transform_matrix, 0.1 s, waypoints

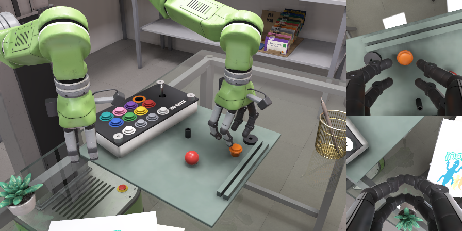R 461 -262 112, -3 -2 -100, 73 -68 -1, 0, tips 18 -5 147, 18 6 147, -18 6 146, -18 -4 146. L 664 22 63, 0 0 -100, -31 -95 0, 38, tips 18 27 147, 18 -27 146, -18 -27 147, -18 27 147. Base. Camera 912 -600 551, -47 69 -55, 84 55 -2
right matrix: 0.682 0.731 -0.028 0.461 0.730 -0.683 -0.019 -0.262 -0.033 -0.007 -0.999 0.112; gripper: 0.000; thumb: 0.018 -0.005 0.147; index: 0.018 0.006 0.147; middle: -0.018 0.006 0.146; ring: -0.018 -0.004 0.146
left matrix: 0.951 -0.308 -0.004 0.664 -0.308 -0.951 0.005 0.022 -0.005 -0.004 -1.000 0.063; gripper: 0.038; thumb: 0.018 0.027 0.147; index: 0.018 -0.027 0.146; middle: -0.018 -0.027 0.147; ring: -0.018 0.027 0.147
base: 0.000 0.000 0.000

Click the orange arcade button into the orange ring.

right matrix: 0.693 0.720 -0.027 0.461 0.720 -0.693 -0.022 -0.262 -0.034 -0.005 -0.999 0.113; thumb: 0.018 0.006 0.142; index: 0.018 -0.008 0.140; middle: -0.018 -0.006 0.140; ring: -0.018 0.009 0.140
left matrix: 0.952 -0.306 -0.003 0.666 -0.306 -0.952 -0.001 0.021 -0.003 0.002 -1.000 0.035; gripper: 0.037; index: 0.018 -0.026 0.146; middle: -0.018 -0.026 0.147; ring: -0.018 0.026 0.147
